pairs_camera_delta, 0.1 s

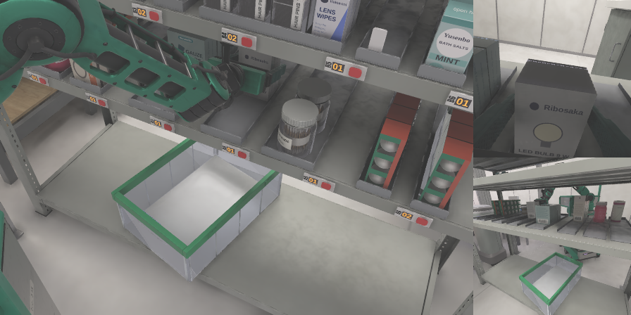R 58 -231 1063, 41 -36 84, 90 32 -30, 104. Camera 1356, 2 -70 -71

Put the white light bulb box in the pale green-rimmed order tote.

position x=+0 y=+0 z=+0 grip=-4
